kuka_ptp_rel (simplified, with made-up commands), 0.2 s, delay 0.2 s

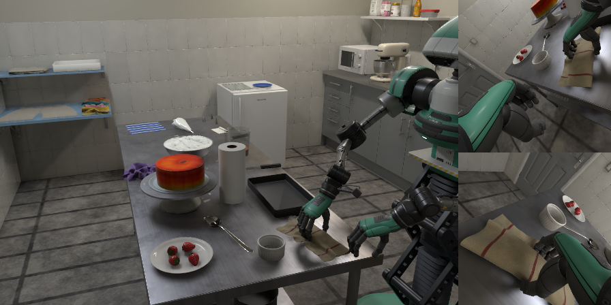R joints 51 16 -69 74 23 -59 48, 559 8 857, 0 0 -100, 98 22 0, 54, tips 16 8 125, 21 78 125, 4 77 125, -13 73 121, -28 74 109. L joints 26 45 -24 92 63 -55 -20, 548 251 939, 11 -8 -99, -81 57 -14, 36, tips 15 -21 124, 21 -72 125, 4 -73 125, -12 -72 122, -28 -75 109. Torso joints 354. Base. Camera 1228 1047 1594, -31 -89 -34, -94 33 -1

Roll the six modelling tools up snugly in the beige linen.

R: PTP_REL {A1 0.16, A2 0.12, A3 0.16, A4 0.40, A5 0.18, A6 -0.41, A7 -0.10}
R: GRIP(39.0)
